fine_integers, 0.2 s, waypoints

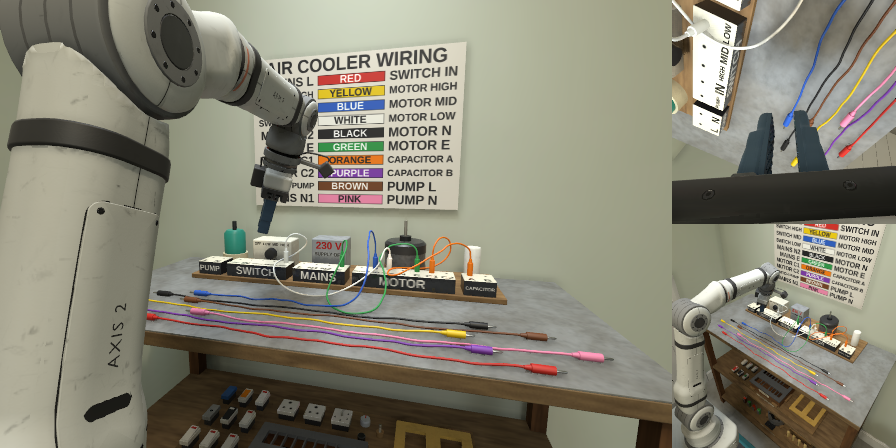R 559 81 156, 14 35 -93, -88 -38 -28, 17. Camera -55 -208 248, 97 22 -14, 22 -97 0
55928,8068,15589,-23376,14697,1004,1665

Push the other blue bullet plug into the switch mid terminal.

54810,12939,13589,-20874,16668,3963,1665
